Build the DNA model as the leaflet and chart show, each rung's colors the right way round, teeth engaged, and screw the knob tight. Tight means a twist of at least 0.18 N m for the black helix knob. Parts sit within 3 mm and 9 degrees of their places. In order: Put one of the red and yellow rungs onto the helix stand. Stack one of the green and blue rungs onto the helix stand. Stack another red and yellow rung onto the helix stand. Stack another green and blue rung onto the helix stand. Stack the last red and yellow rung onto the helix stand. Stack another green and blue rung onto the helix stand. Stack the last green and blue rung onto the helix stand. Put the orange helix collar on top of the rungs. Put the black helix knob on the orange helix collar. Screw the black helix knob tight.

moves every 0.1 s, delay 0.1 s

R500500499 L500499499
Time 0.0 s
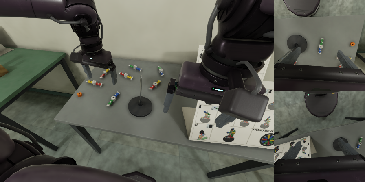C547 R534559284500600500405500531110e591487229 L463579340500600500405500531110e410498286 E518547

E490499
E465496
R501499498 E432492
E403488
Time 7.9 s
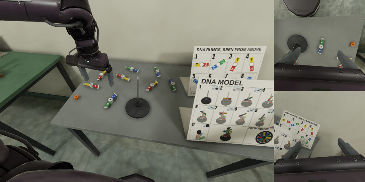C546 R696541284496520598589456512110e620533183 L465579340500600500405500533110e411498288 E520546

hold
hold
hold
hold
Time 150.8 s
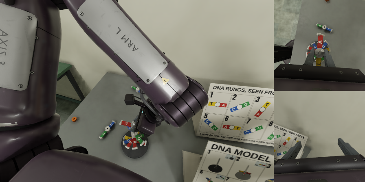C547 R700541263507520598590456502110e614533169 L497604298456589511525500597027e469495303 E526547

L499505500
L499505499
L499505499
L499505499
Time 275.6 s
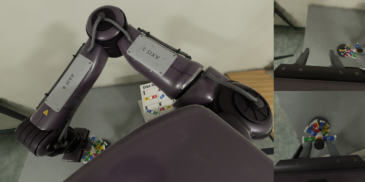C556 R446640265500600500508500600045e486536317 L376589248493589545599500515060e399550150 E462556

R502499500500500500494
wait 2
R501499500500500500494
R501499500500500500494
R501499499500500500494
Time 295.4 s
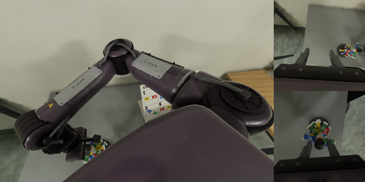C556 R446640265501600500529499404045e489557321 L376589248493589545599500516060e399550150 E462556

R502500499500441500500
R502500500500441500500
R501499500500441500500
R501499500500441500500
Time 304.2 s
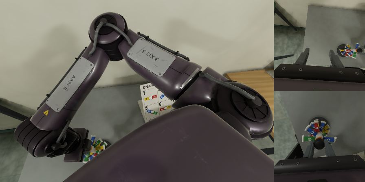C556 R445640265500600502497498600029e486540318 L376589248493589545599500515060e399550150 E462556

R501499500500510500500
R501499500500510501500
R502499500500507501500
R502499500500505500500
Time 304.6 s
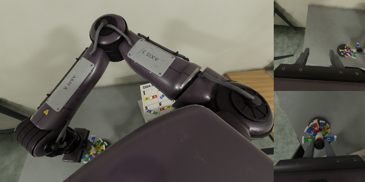C556 R445640265500600501508499600029e486541318 L376589248493589545599500515060e399550150 E462556

R502499500500504500500
R502499500500504500500
R501499500500504500500
R501499500500504500500
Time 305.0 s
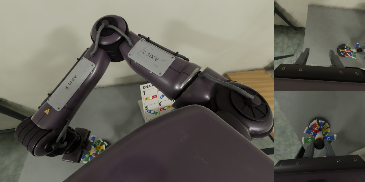C556 R446640265499600501514499599029e487541318 L376589248493589545599500515060e399550150 E462556

R501499500500504500500
R502499500500504500500
R502499500500504500500
R502499500500504500500
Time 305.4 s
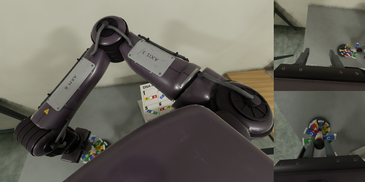C556 R446640265500600501519499598029e486542318 L376589248493589545599500515060e399550150 E462556

R502499500500505501500
R502499500501505501500
R502499500500499500500
hold
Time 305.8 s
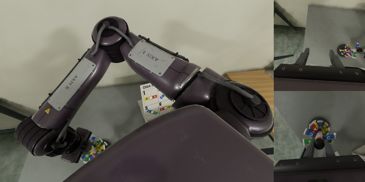C556 R446640265499600501525499597029e487542319 L376589248493589545599500515060e399550150 E462556

hold
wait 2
R502499500500500500516
hold
hold
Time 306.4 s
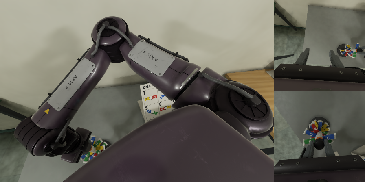C556 R446640265500600501523499597029e487542319 L376589248493589545599500516060e399550150 E462556

hold
hold
hold
hold
R501500500500492500500
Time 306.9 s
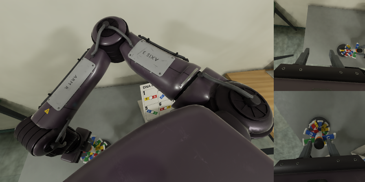C556 R446640265500600501523499597045e487542319 L376589248493589545599500515060e399550150 E462556

R501500499500477500500
R501499499500475500500
R502499500500486500500
hold
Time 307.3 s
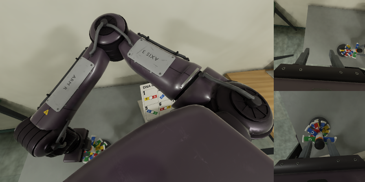C556 R445640265500600501496499600045e486540318 L376589248493589545599500516060e399550150 E462556

hold
hold
hold
R501500499500501500460
R501500499500500500460
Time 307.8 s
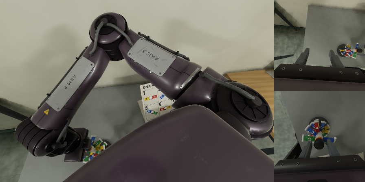C556 R446640265500600501495499600045e486540318 L376589248493589545599500515060e399550150 E462556

R502499500500500501460
hold
R502499500500500500500
R502500500500500500464
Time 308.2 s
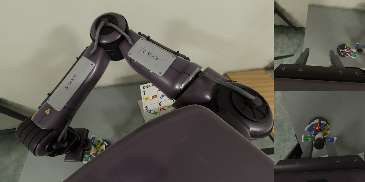C556 R446640265499600501496499600030e487540318 L376589248493589545599500516060e399550150 E462556

R501500500
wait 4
R502499500
hold
hold
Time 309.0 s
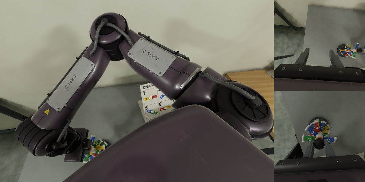C556 R446640265499600501496499600029e486540318 L376589248493589545599500515060e399550150 E462556

hold
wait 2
R502499500500502500500
R502499500500507500500
R501499500500510500500
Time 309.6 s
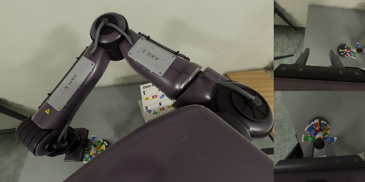C556 R446640265499600501496499600029e487540318 L376589248493589545599500515060e399550150 E462556

R501499500500510500500
R501499500500507500500
R501499500500505500500
R502499500500504500500
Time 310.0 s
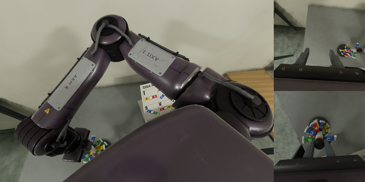C556 R446640265500600501509499600029e487541319 L376589248493589545599500515060e399550150 E462556

R502499500501504501500
R502499500501504501500
R502499500500504500500
R501499500500505500500
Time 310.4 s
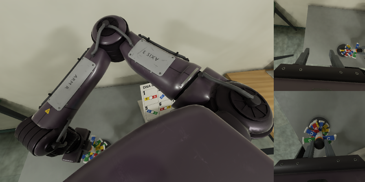C556 R446640265499600501514499599029e487542319 L376589248493589545599500516060e399550150 E462556

R501499500500505500500
R501499500500504500500
R501499500500504500500
R501499500500504500500
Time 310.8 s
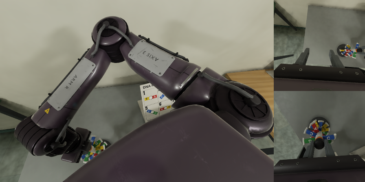C556 R446640265500600501519499598028e487542319 L376589248493589545599500515060e399550150 E462556

R502499500500504500500
R502499500500499500500
hold
hold
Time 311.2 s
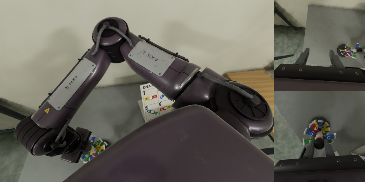C556 R446640265500600501522499597028e487542319 L376589248493589545599500515060e399550150 E462556

hold
hold
R502499500500500500516
hold
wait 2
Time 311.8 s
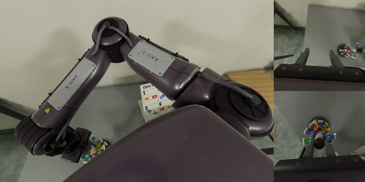C556 R446640265500600501522499598038e487542319 L376589248493589545599500515060e399550150 E462556

hold
hold
R501500499
hold
hold
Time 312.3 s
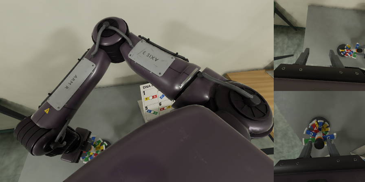C556 R446640265500600501522499598044e487542319 L376589248493589545599500515060e399550150 E462556

hold
R502493500500500500509e499489497
R502485500500500500528e500479496
R501477500e502477497
R501472500500500501540e504476497
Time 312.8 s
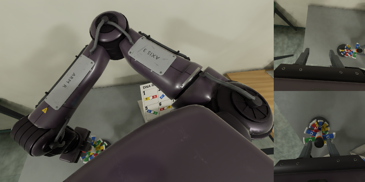C556 R446637265500600501522499598045e487538318 L376589248493589545599500515060e399550150 E462556

R500471502500500500527e506478500
R498472505500500500522e507478499
R494474511e508478499
R490477516500500500507e508484501
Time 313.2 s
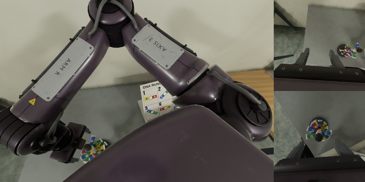C556 R445625266499600501522499598096e490527318 L376589248493589545599500515060e399550150 E462556

R488480519
R487484520500500500504e505488499
R486487522e504488497
R486490523e503492498
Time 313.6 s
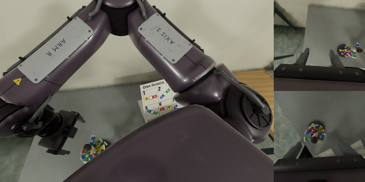C556 R439616274500600501522499598107e493521318 L376589248493589545599500515060e399550150 E462556

R486492523
R486493523500500500503
R488495521
R489496518
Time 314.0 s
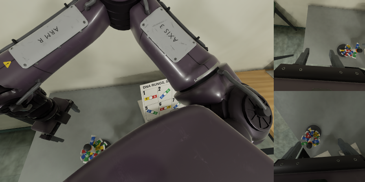C556 R432612284500600501521500598110e494518318 L376589248493589545599500516060e399550150 E462556

R492497513
R495499509
R499500504
hold
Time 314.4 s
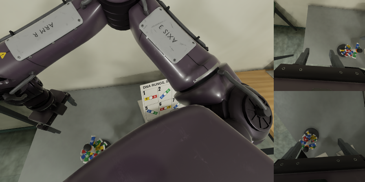C556 R428611290500600501521499598110e494518317 L376589248493589545599500516060e399550150 E462556

hold
hold
hold
hold
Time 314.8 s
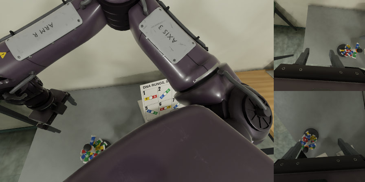C556 R427611291500600501521499598110e494518317 L376589248493589545599500516060e399550150 E462556

hold
hold
hold
hold
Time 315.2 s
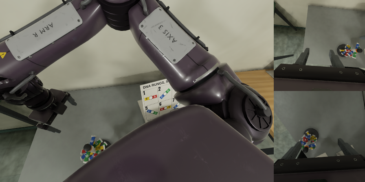C556 R427611291500600501522499598110e494518317 L376589248493589545599500516060e399550150 E462556

done
